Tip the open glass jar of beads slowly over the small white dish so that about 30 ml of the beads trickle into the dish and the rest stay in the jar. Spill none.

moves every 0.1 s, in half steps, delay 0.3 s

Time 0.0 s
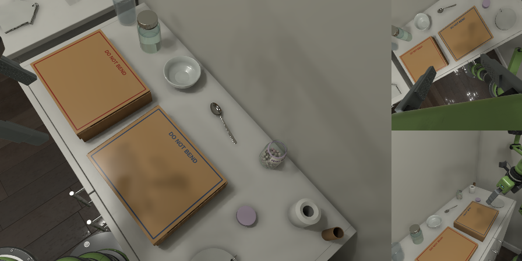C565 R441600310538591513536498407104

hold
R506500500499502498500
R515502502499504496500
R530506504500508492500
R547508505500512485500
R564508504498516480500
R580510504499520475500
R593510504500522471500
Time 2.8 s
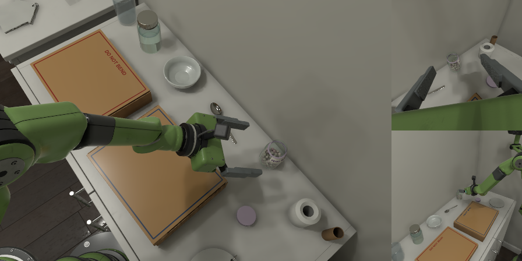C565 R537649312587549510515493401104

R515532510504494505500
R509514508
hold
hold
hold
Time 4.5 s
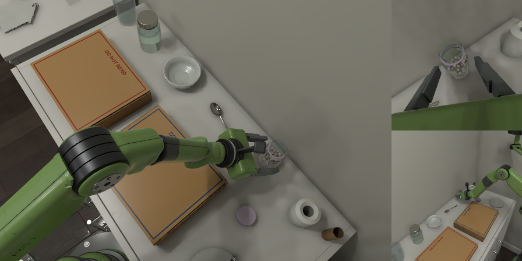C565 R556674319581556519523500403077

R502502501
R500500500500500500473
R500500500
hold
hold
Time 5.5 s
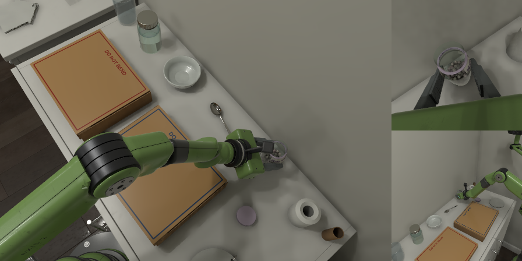C565 R560677320581556519523500403054

hold
hold
R500490500
R498476501
R489458505500502500500
R475446514500504500500
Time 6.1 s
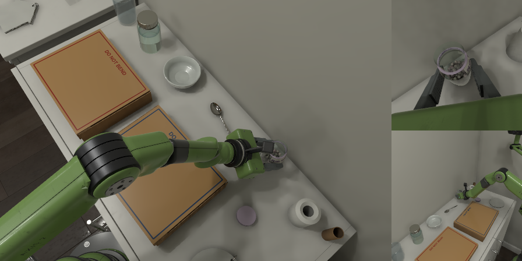C565 R560677320581556519523500403054

R453444532
R431454549501500502500
R420470561497494505500
R418482568495488506500
R415490573493484504500
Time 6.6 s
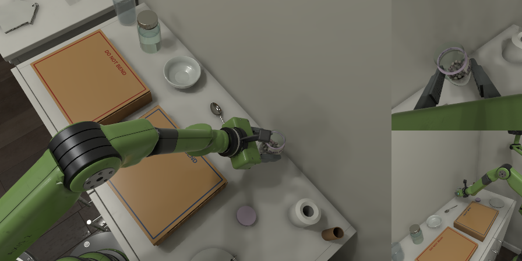C565 R555665324581556518521500402054

R417494572490480503500
R423498570485474500500
R428502569483468499500
R442504559480468497500
R452504549480468495500
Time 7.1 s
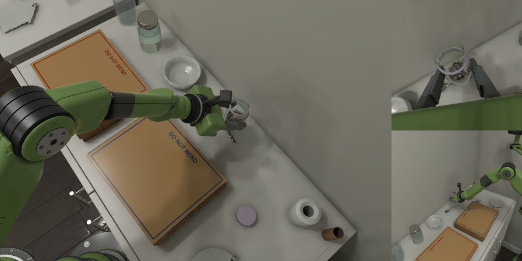C565 R533660342577560523532496405054

R462504542479470494500
R471504538481472491500
R478504531481472491500
R481504528481472491500
R484502525482474489500
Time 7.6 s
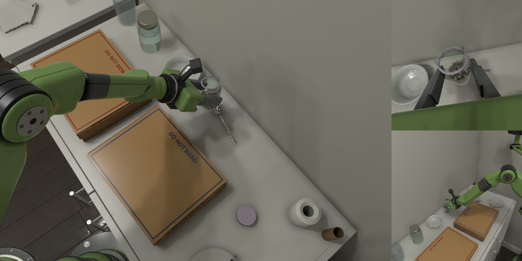C565 R517661358570563533557478421054

R488502524482476489500
R494502521482478489500
R495502518484478488500
R497502518483478486500
R500500515483478486500
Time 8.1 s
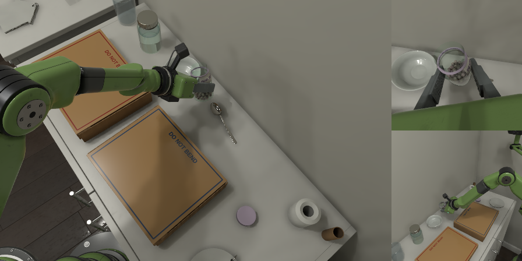C565 R513662366567563539571459443054

R501500512483480486500
R503502512484482488500
R503502512484484488500
R505500509485484486500
R507500508485482486500
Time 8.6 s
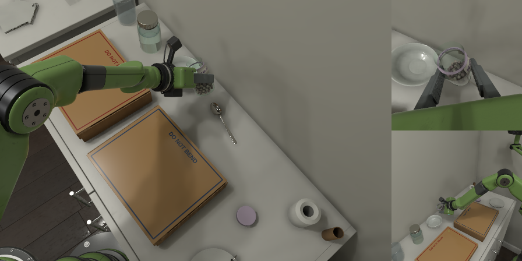C565 R512663370566561542575443466054

R507500508483484486500
R509500508483484484500
R507500508485484486500
R508502506485486486500
R508500506486488487500
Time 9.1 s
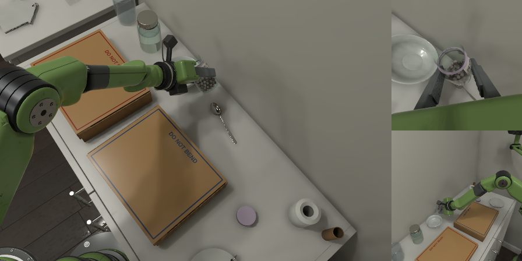C565 R514664372567560544570430487054

R506500505489490491500
R503500503494494493500
hold
hold
hold
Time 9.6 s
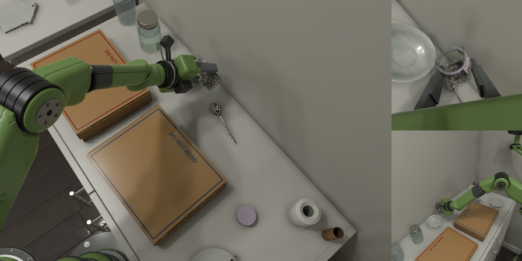C565 R516664374569558544562422506054

hold
R500498500497498497500
R502500499494498493500
R502502501492496488500
R502502501491494484500
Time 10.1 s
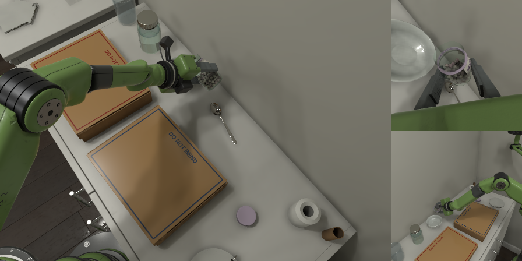C565 R516664374569557545561421507054

R501504502488494481500
R501506504488494481500
R501508504488494481500
R501506502488494479500
R501504502489494478500
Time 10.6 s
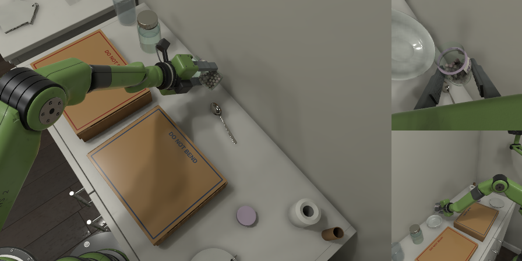C565 R516665375574552543550415516054

R501504502490496480500
R499502502491496482500
R497500503491496482500
R499496502491498482500
R499494502491498484500
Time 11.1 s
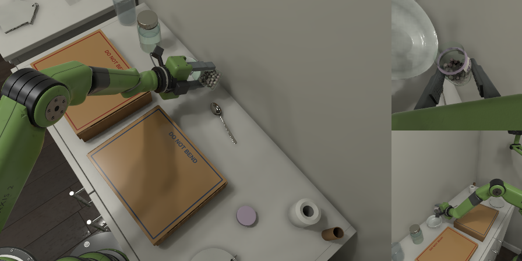C565 R517666375580542542532410528054

R499490502491498484500
R499486502493498483500
R499488502494498485500
R498494501494498487500
R497496503494498487500
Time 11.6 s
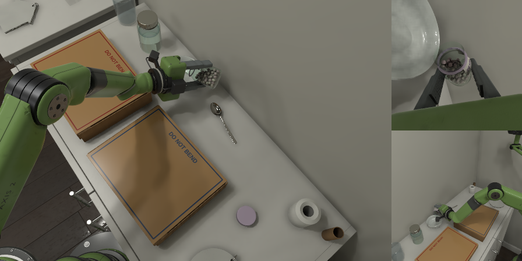C565 R516665376585533541517409537054

R497498503494498487500
R499498502494498487500
R498498501494498487500
R496498501495500489500
R496498501495500491500
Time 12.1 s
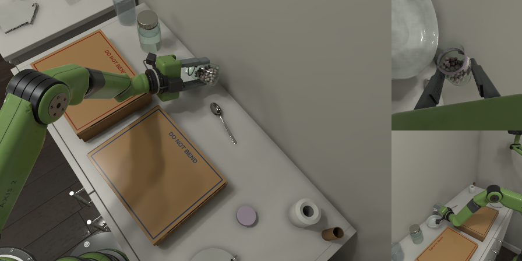C565 R516663377588524541505410543054

R499496502495500491500
R500496500498500492500
R513498494499500496500
R518500491499500498500
R491500505499498498500
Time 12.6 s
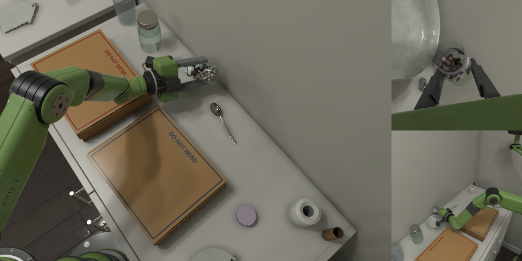C565 R515663377590517540496412548054

R463500517
R491498505499500498500
R529498485
R509498495499500498500
R470498513
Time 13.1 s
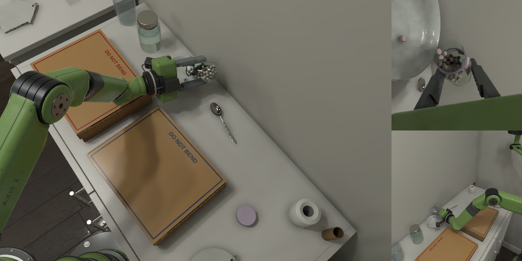C565 R513663378590515541493413548054

R491500505499502498500
R530500487498500499500
R510498497
R470496513499500498500
R490498503
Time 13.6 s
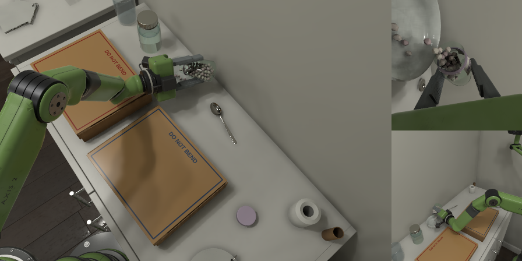C565 R514662378591514540492413549054

R530500487499500498500
R510500497
R470500513499500498500
R489498505
R530498487499500498500
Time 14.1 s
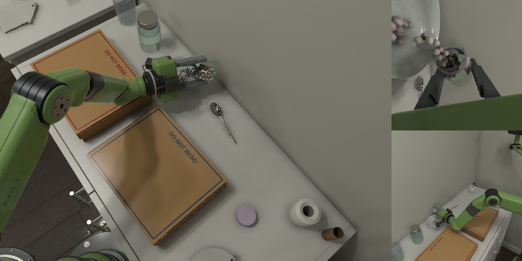C565 R516662377591513540491414550054

R509498495
R470498513499500498500
R489496505
R532500487
R522500491
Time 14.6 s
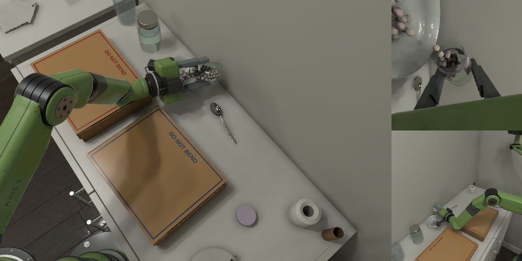C565 R516662377591513540489414551054

R490500503
R481500508501500502500
R493500504504500505500
R496498507505500511500
R493498512506500515500
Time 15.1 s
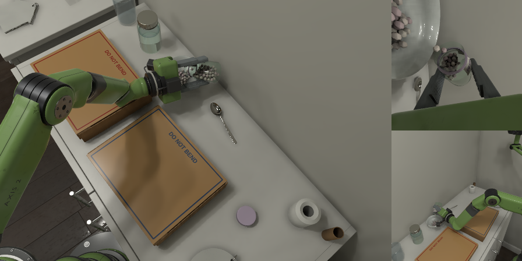C565 R515662377591512540489415551054

R490496515507502517500
R490494515506502515500
R493494510505500511500
R497498505504500507500
hold
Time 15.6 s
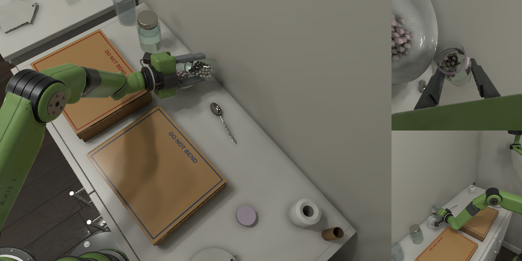C565 R513662380589520540498412547054

hold
hold
hold
hold
R500500500499500498500
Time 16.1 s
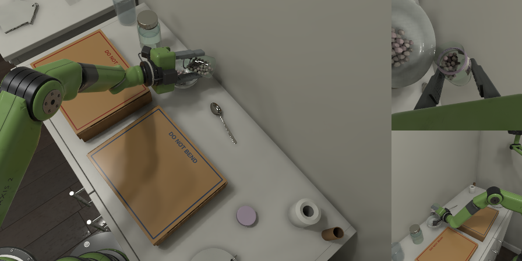C565 R512661381588524541504410544054

R501500498498500494500
R504502493495500489500
R509506487494498485500
R510506485493498483500
R510502485494500485500
